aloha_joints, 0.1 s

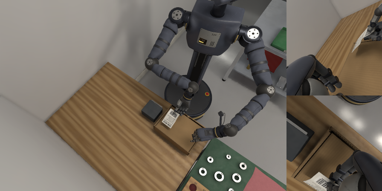R joints 61 14 -81 95 35 -95 -88, 560 -38 174, 87 -25 -43, -41 12 -90, 0, tips 15 40 124, 21 50 126, 3 51 125, -13 47 122, -27 49 109. L joints 66 35 -74 64 115 -49 -55, 653 134 181, 5 -25 -97, -43 87 -25, 8, tips 15 -30 125, 21 -53 126, 4 -53 126, -13 -58 122, -28 -90 109. Torso joints 814. Base. Camera 1051 4 1386, -39 -21 -89, -39 92 -5
[1.151, 0.618, -1.284, 1.114, 1.999, -0.847, -0.965, 0.08, 0.015, -0.030, 0.125, 0.021, -0.053, 0.126, 0.004, -0.053, 0.126, -0.013, -0.058, 0.122, -0.028, -0.090, 0.109, 1.071, 0.248, -1.416, 1.665, 0.607, -1.661, -1.532, 0.00, 0.015, 0.040, 0.124, 0.021, 0.050, 0.126, 0.003, 0.051, 0.125, -0.013, 0.047, 0.122, -0.027, 0.049, 0.109, 0.814, 0.000, 0.000, 0.000]

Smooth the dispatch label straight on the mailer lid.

[1.159, 0.548, -1.264, 1.010, 2.021, -0.932, -1.081, 0.01, 0.015, -0.035, 0.124, 0.021, -0.051, 0.126, 0.004, -0.051, 0.125, -0.013, -0.053, 0.122, -0.028, -0.091, 0.109, 1.076, 0.187, -1.413, 1.588, 0.616, -1.648, -1.542, 0.00, 0.016, 0.055, 0.118, 0.020, 0.039, 0.121, 0.004, 0.046, 0.123, -0.013, 0.047, 0.122, -0.027, 0.049, 0.109, 0.814, 0.000, 0.000, 0.000]
